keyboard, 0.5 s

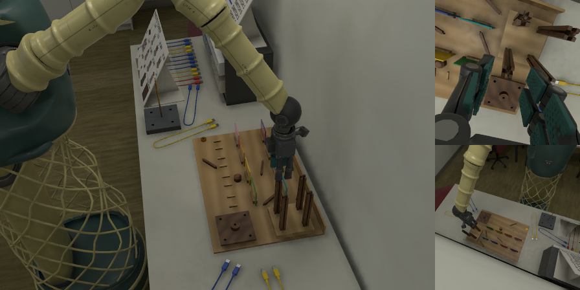R 153 1001 917, 0 100 0, 16 0 -99, 45. Base. Camera 2068, -3 70 72, 100 5 0

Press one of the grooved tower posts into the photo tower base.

> a3 f9 s2 x1
